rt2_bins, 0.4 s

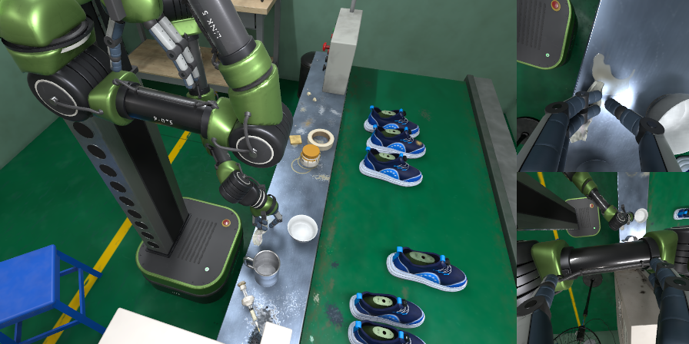R 262 -218 1399, 0 0 -100, 100 0 0, 126, tips 0 -75 146, 12 74 147, -12 74 147. L 444 -100 768, 12 3 -99, 96 25 12, 4, tips 0 11 145, 12 -10 147, -12 -10 147. Camera 573 -612 1680, -19 61 -77, 96 29 -1

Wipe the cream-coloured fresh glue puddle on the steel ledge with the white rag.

0 128 128 128 128 128 128 0 128 128 128 128 128 128 128 128 128 128 120 128 128 128 128 243 128 128 128 128 128 128 128 128 128
